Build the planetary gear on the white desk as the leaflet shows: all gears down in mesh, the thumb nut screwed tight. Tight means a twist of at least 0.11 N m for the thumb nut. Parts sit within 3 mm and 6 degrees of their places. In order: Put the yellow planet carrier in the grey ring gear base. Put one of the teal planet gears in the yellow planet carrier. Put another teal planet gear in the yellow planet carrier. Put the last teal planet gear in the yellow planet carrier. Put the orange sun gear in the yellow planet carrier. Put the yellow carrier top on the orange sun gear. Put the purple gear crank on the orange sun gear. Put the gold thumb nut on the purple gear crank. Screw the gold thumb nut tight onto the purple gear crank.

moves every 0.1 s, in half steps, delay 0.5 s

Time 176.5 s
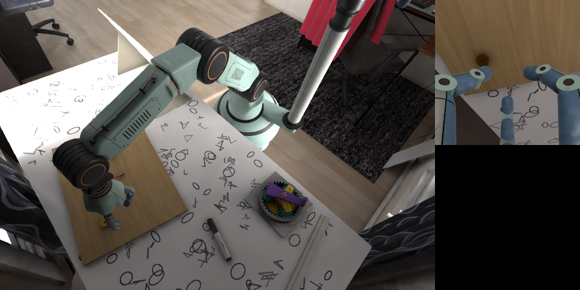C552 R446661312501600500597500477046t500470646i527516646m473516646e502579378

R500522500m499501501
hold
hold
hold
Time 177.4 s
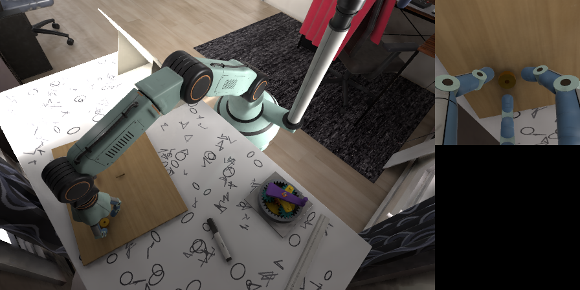C552 R436675311500600500597500474043t500471647i525515646m474515647e493591373

R500508498
R500506498
R500506498
R500504500
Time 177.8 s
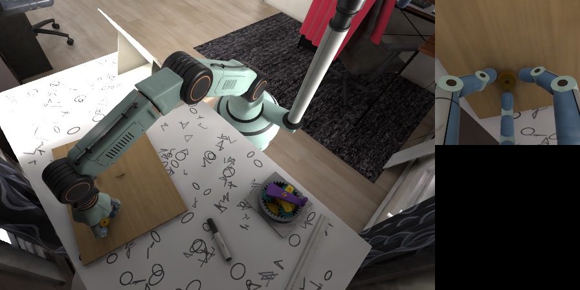C552 R436676311500600500597500474035t500475647i522513646m478512647e493592373

hold
hold
Rt500504500i498499500m503498500
R500502500t500505500i496498500m505497500
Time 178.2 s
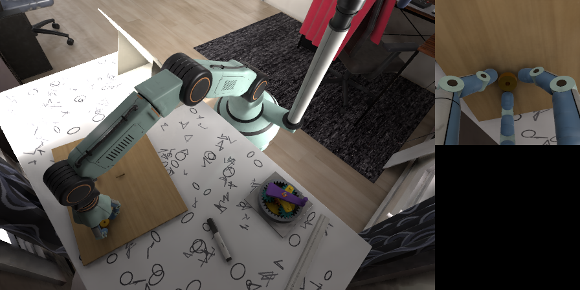C552 R436677310500600500597500474033t500476647i522512646m479512647e493592373

Rt500505500
Rt500505500i496498500m505497500
Rt500505500i496498500m505497500
Rt500501500i501500500m505497500
Rt500504498i496498498m505497497
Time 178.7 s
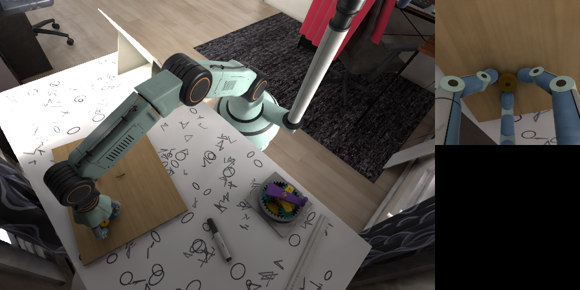C552 R436678310500600500597500474030t500478647i521512646m480512647e493593372

R500502500t500508496i491494495m509495494
Rt500510495i487493494m512493493
Rt500508496i490494495m509494495
hold
hold
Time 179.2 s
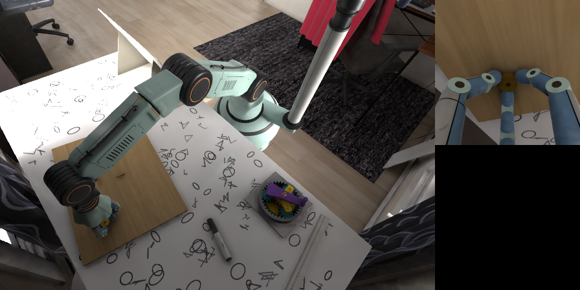C552 R436678310500600500597500474022t500482648i518511647m484509648e493593372

hold
Rt500508496
Rt500509496i490494495m510494495
hold
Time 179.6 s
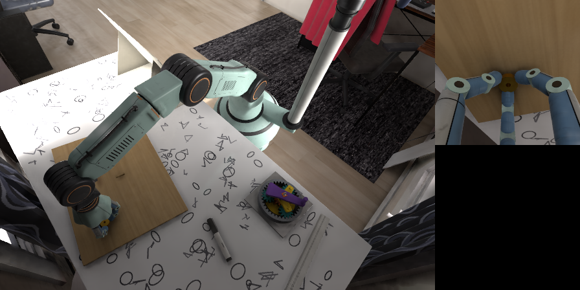C552 R436678310500600500597500474020t500483646i517510646m485509646e493593372

Ri489494495
Rm510493495
R500494500i489493495
R500486500t500510496m511493494
R500482500
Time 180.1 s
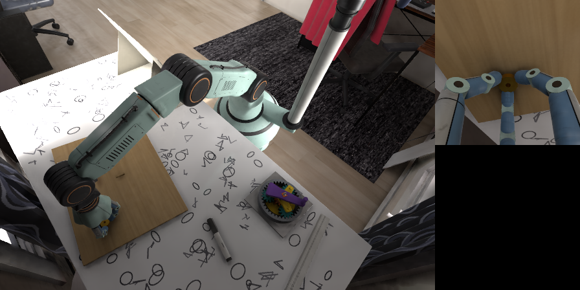C552 R436678310500600500597500474020t500483646i517510646m485509646e493593372

R498482500i488493494
R498486500m512492494
R500494500m512492493
Rt500511495
hold
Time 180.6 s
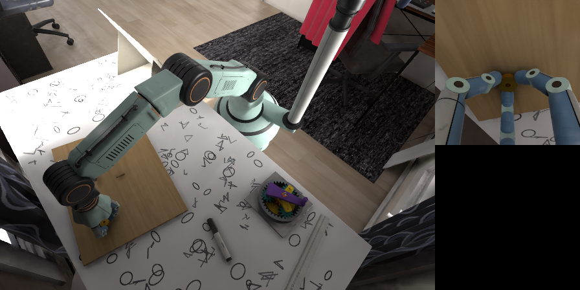C552 R436677310500600500597500474020t500483646i517510646m485509646e493592373

hold
R504490500
R510478501502498500500
R522466504502494500500
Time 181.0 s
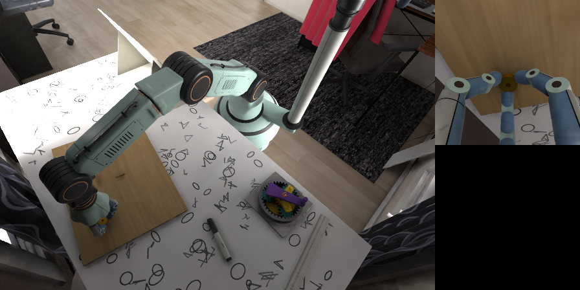C552 R436674310500600500597500474020t500483646i517510646m485509646e493592373

R533460505500492498500
R547464508500486498500
R559474511500476500500
R570480514500472500500
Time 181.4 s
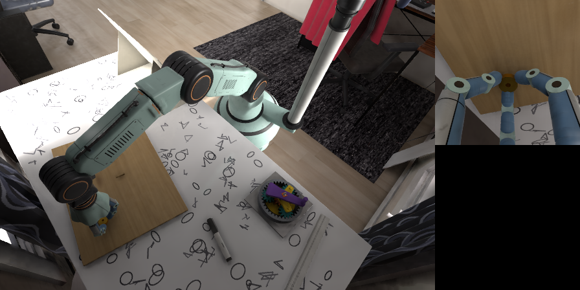C552 R436672310500600500597500475020t500483646i517510646m485509646e493591373

R574482515502472500500
R576484515502472500500
R578484513500470500500
R578484513500470498500i487492494m512492494
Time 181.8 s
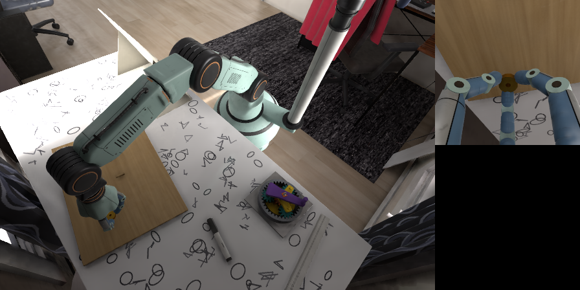C552 R445665312500600500599500483020t500483646i517510646m485509646e498584376

R578484513500472498500
R575488511502472498500
R578488513502472500500
R576486513500472500500
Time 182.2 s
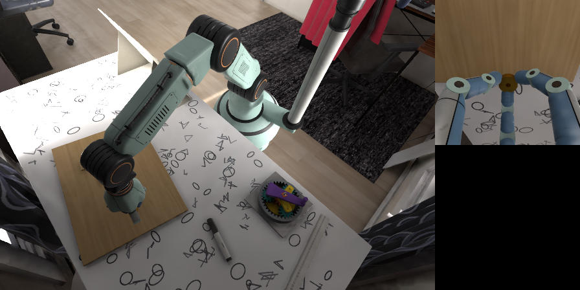C552 R461661315499600500600501505020t500483646i517510646m485509646e508572381

R576482513500472498500
R576482513502472498500
R576482513502472498500
R575486511500470498500
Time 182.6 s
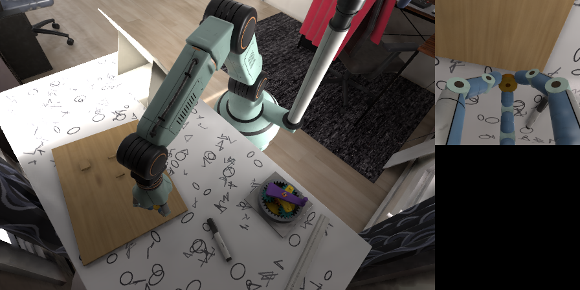C552 R478659318500600501596500527020t500483646i517510646m485509646e517564387

R577490511500470498500
R579494511500470500500
R579494511500468500500
R579496511500466498500
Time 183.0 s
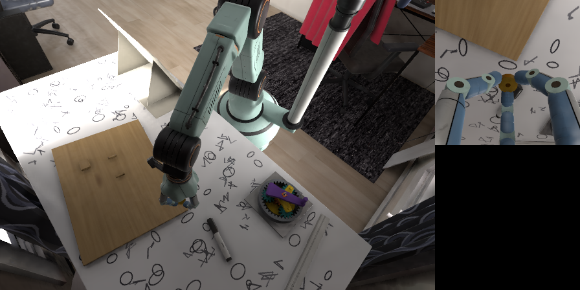C552 R494655321499600501589500546020t500483646i517510646m485509646e524558393

R578498513502466498500
R578498513502466498500
R578498515500468498500
R576498515500468498500
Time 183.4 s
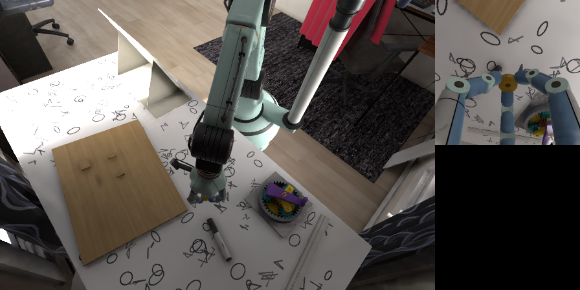C552 R511653323499600500575501566020t500483646i517510646m485509646e529554399

R574498513500466498500
R575498511500466498500
R577496509500466500500
R579496509500466500500
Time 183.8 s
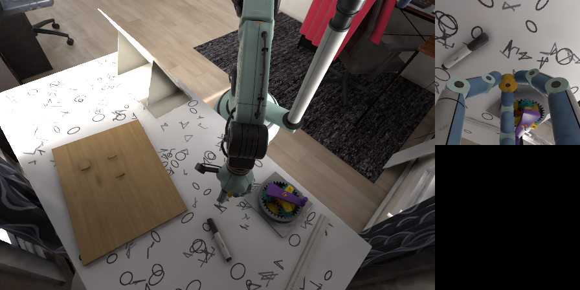C552 R528652326499600501556500583020t500483646i517510646m485509646e532552403

R579498509502466498500
R577500509502466498500
R573504509500468498500
R567510510500470498500
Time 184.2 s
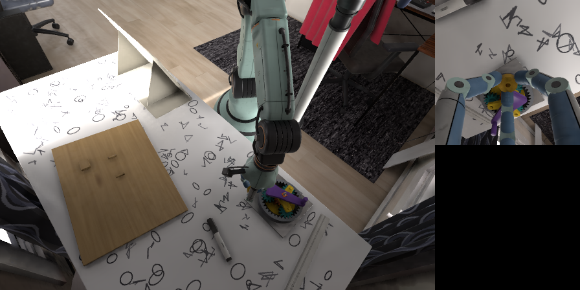C552 R545652329499600500533500594020t500483646i517510646m485509646e534551406

R559514511500474498500
R541518508500482498500
R523518506
R510512501500496498500
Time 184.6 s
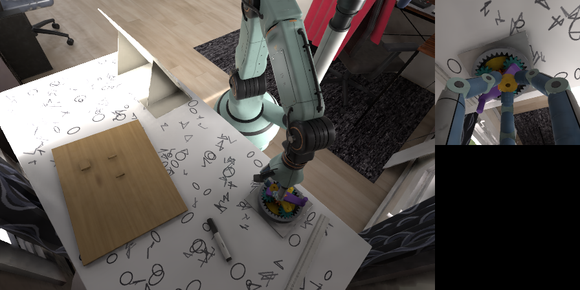C552 R562652331499600500508500600020t500483646i517510646m485509646e536551405

Ri488491493
hold
hold
R500508500
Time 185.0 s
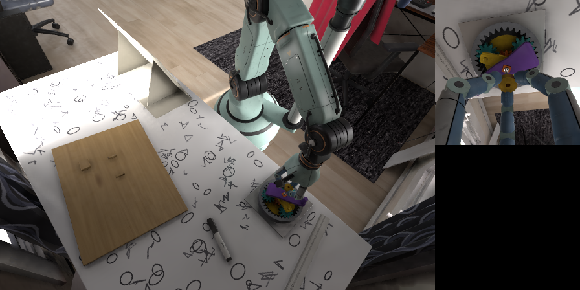C552 R573655333499600500492500600020t500483646i517510646m485509646e539551402

R498516498
R498520498
R498518500
hold
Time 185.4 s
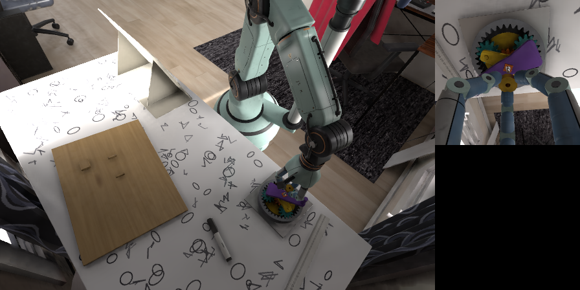C552 R574656333500600500490500600020t500483646i517509646m485508646e539552401

R500502500
R500500500
hold
hold
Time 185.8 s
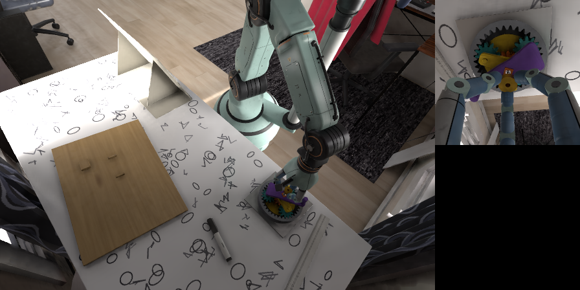C552 R573659333500600500490500600020t500483646i517509646m485508646e540552400

R500502500
hold
R500502500
R500502500
R500504500
hold
R500502500
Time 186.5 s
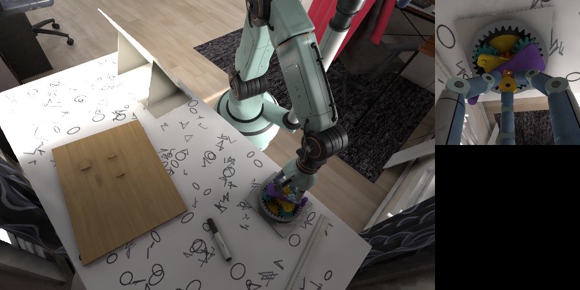C552 R573660333500600500490500600020t500483646i517509646m485508646e540552400

hold
R502502500i487493493
R502504500
hold
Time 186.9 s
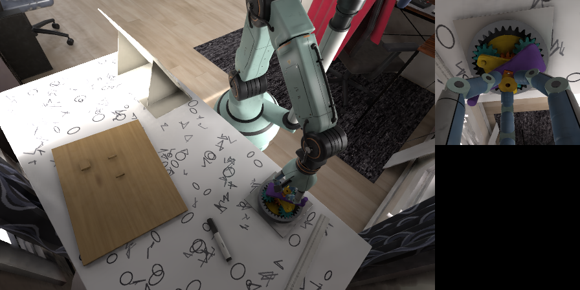C552 R573661333500600500491500600020t500483646i517509646m485508646e540553399

R500498500
hold
hold
hold
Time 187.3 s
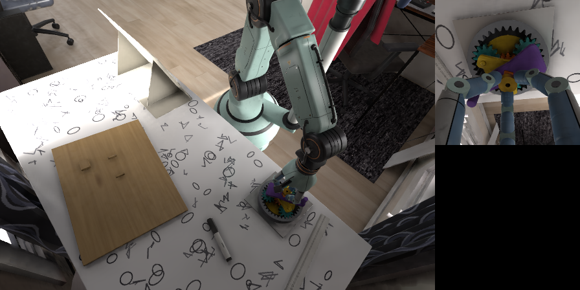C552 R573661333500600500491500600020t500483646i517509646m485508646e540553399

hold
hold
R500500502500510500500
R500502502500530500500
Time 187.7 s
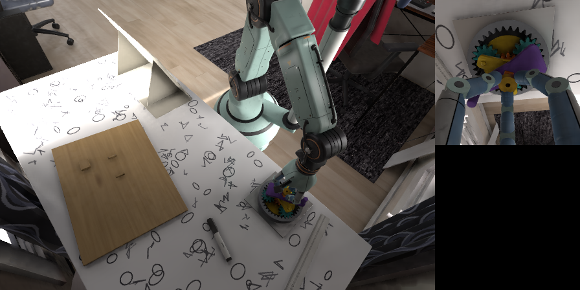C552 R573661333500600500491500600020t500483646i517510646m485509646e540553399

R502502500500548500500
R502502500500554500500
R500502500500556500500
R500502500500556500500
R500502500502556500500
R500502500502554500500
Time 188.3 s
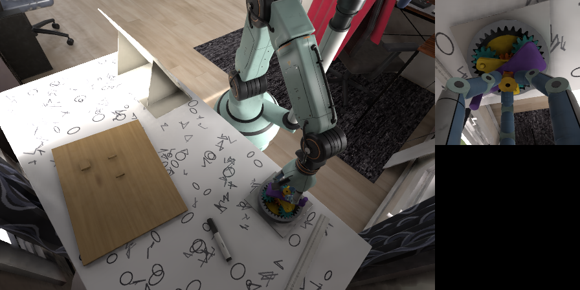C552 R573662333500600500506500600020t500483646i517509646m485508646e540553399

R500502500500554500500
R500502500500556500500
R502502500500556500500
R502502500500554500500
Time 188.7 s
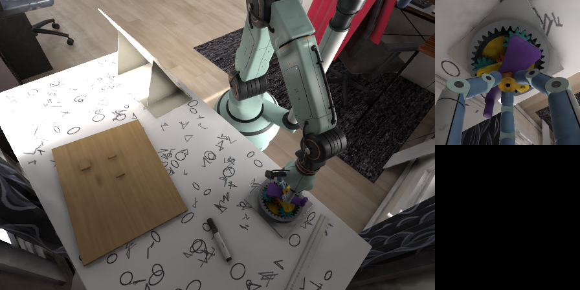C552 R573662333500600500546500589020t500483646i517509646m485508646e540553399

R500502500500554500500
R500502500500556500500
R500504500500556500500
R500502500500554500500
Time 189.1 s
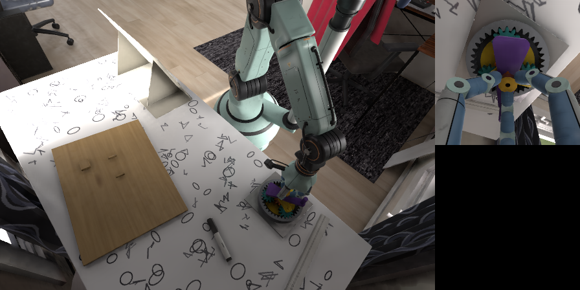C552 R573662333500600500578500562020t500483646i517509646m485508646e540553398

R500502500500554500500
R500502500500556500500
R500502500500556500500m511492494
R500502500500554500500
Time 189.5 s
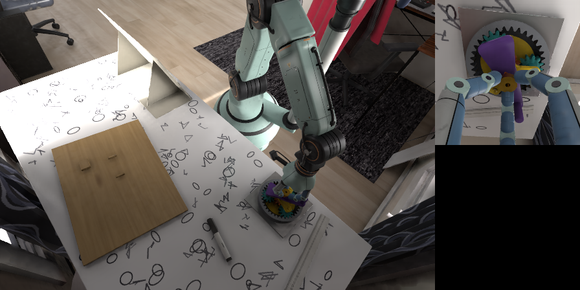C552 R573663333500600500597500525020t500482647i517509646m486509646e541553398

R500502500500546500500
R500502500500524500500
hold
hold
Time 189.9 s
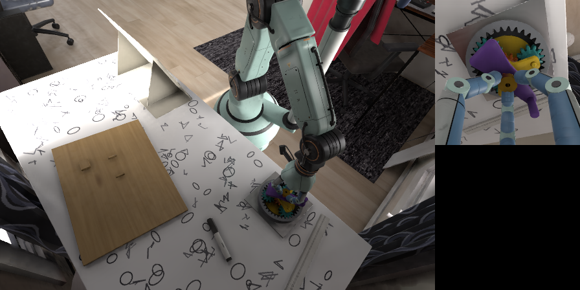C552 R573663333500600500599500484020t500482647i517509646m485509646e541553398

R500502500502502498500
R500502500500520498500
R500502500500540500500i488493494m510491494
R500502500500552500500
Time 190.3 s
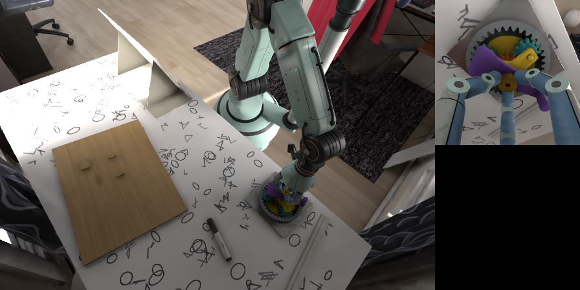C552 R573663333500600500591500458020t500483647i517509646m485509646e541553398

R500502500500554500500
R500502500500554500500
R500502500500556500500
R500502500500556500500
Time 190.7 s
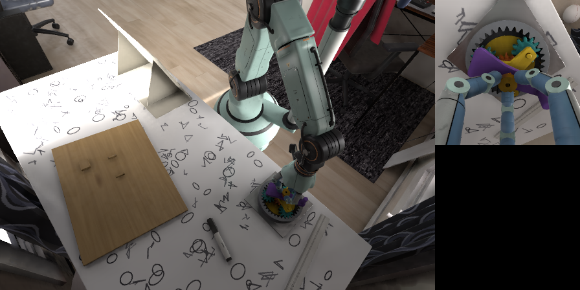C552 R573663333500600500586500449020t500483647i517509646m485508646e540553398

R500502502500554500500
R500502502500554500500
R500500500500556500500
R500502500500556500500
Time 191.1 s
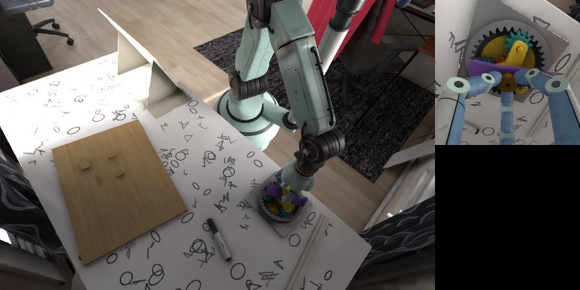C552 R573663333500600500558500419020t500482647i517509646m485508646e540553398

R500502500500554500500
R500502502500554500500
R500502502500556500500
R500500502500556500500
